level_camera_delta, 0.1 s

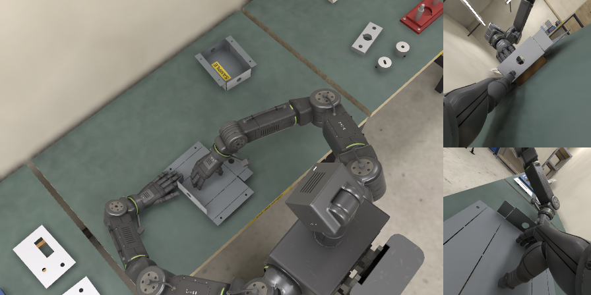R -61 1584 705, -2 100 0, -82 -1 -57, 71, tips 13 -2 105, 18 81 105, 4 82 105, -10 81 102, -24 82 89. L -200 1636 667, 37 88 30, -66 48 -58, 24, tips 46 -87 62, 16 -119 83, 4 -129 85, -15 -122 82, -34 -103 71. Base. Camera 2469, -1 89 46, 100 1 0

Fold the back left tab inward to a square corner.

R502517501500500498501t501503500i500499500m498505502r500500500l500500500 L479497505501495502499t501500500i510499497m500500499 B500500500
